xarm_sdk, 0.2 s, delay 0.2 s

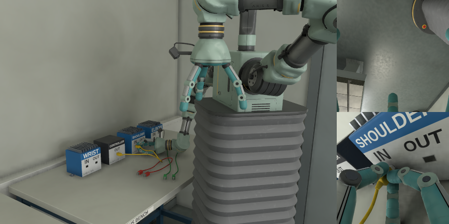R 370 -562 46, 95 -31 -8, -21 -41 -89, 4, tips 0 -15 149, -1 0 140, -12 7 147. L 298 413 484, 0 0 -100, 0 -100 0, 142, tips 0 82 147, 71 -41 147, -71 -41 147. Base. Camera 537 1131 627, -19 -96 -22, -98 19 1
right.set_servo_cartesian([369.7, -561.6, 46.0, -95.1, -26.8, -105.6])
right.set_gripper_position(23)
right.move_thumb(0.0, -14.9, 148.5)
right.move_index(-0.9, 0.0, 140.0)
right.move_middle(-12.1, 6.9, 147.0)
left.set_servo_cartesian([298.1, 413.1, 484.3, 179.9, 0.1, 0.0])
left.set_gripper_position(850)
left.move_thumb(0.0, 82.0, 146.6)
left.move_index(71.1, -41.0, 146.5)
left.move_middle(-71.1, -41.0, 146.5)
base.move(0.0, 0.0, 0.0)

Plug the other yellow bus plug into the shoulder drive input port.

right.set_servo_cartesian([373.6, -562.9, 46.5, -95.1, -26.7, -105.7])
right.set_gripper_position(0)
right.move_thumb(0.0, -5.8, 144.3)
right.move_index(10.6, 4.3, 147.8)
right.move_middle(1.1, -2.4, 139.1)
left.set_servo_cartesian([298.8, 412.8, 484.2, 179.9, 0.0, 0.0])
base.move(0.3, -0.1, 0.0)
